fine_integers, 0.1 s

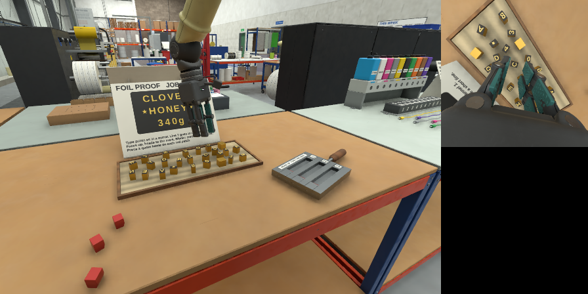R 745 -225 977, -20 -9 -98, -40 92 0, 28. Base. Camera 225 105 1210, 72 -55 -43, -61 -80 0
74520,-22497,97721,6007,-28628,653,2784,0,0,0

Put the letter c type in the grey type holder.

73965,-22700,96592,6024,-27472,924,2784,5,0,1
